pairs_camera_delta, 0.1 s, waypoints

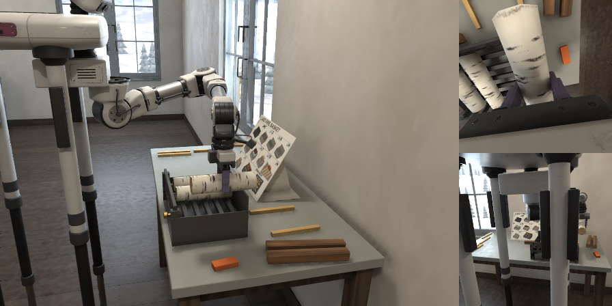R -20 97 1132, -1 95 32, 24 31 -92, 52. Base. Camera 1424, 2 -95 -32

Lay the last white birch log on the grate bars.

position x=-24 y=-34 z=+38 rotation rx=+0.1 ry=-0.3 rz=+0.1 grip=-13 | base forward=+0 left=+1 turn_left=+0.0
